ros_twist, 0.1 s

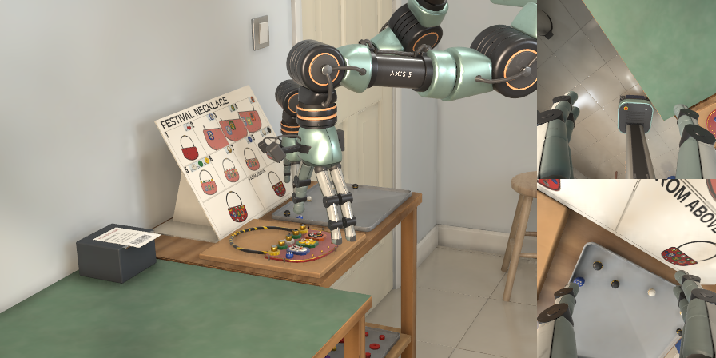R 331 -555 52, -5 -15 -99, -34 -93 15, 126, tips 0 -75 145, 12 74 146, -12 74 147. L 614 134 243, 0 0 -100, 0 -100 0, 126, tips 0 75 145, 12 -74 147, -12 -74 147. Base. Camera 1195 1283 699, -38 -88 -29, -91 41 -4

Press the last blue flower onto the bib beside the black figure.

right_twist: {linear: {x: 0.000, y: 0.000, z: 0.000}, angular: {x: 0.00, y: 0.00, z: 0.00}}
right_gripper: {position: 0.126}
right_thumb: {thumb_x: 0.000, thumb_y: 0.000, thumb_z: 0.000}
right_index: {index_x: 0.000, index_y: 0.000, index_z: 0.000}
right_middle: {middle_x: 0.000, middle_y: 0.000, middle_z: 0.000}
left_twist: {linear: {x: 0.000, y: 0.000, z: 0.000}, angular: {x: 0.00, y: 0.00, z: 0.00}}
left_gripper: {position: 0.126}
left_thumb: {thumb_x: 0.000, thumb_y: 0.000, thumb_z: 0.000}
left_index: {index_x: 0.000, index_y: 0.000, index_z: 0.000}
left_middle: {middle_x: 0.000, middle_y: 0.000, middle_z: 0.000}
cmd_vel: {linear: {x: 0.000, y: 0.000}, angular: {z: 0.00}}
